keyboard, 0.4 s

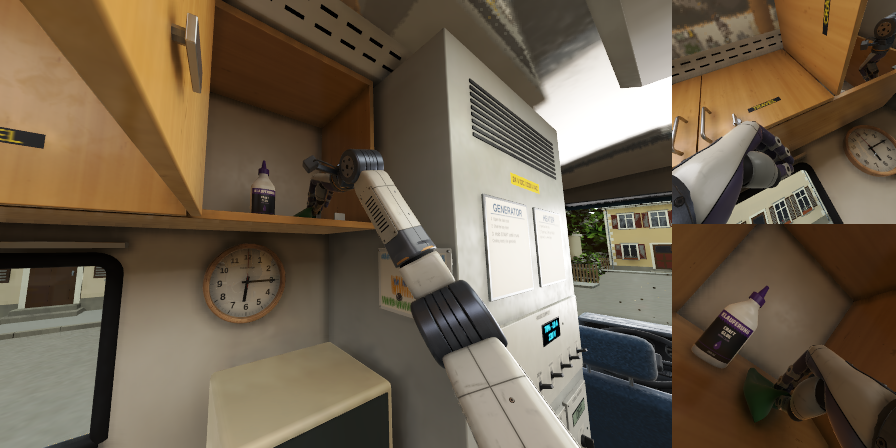R -69 -113 628, -37 67 64, -34 -74 58, 4, tips 9 34 125, 21 50 126, 4 55 126, -13 47 122, -28 49 109. L -404 93 168, -14 21 97, 3 98 -20, 0, tips 15 -44 124, 22 -54 125, 4 -51 125, -12 -51 122, -28 -53 109. Base. Head -33 -6. Camera 1647, 0 -10 99, 100 0 0

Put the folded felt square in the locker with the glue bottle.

R> d9 f13 s16 k6 l3 x4
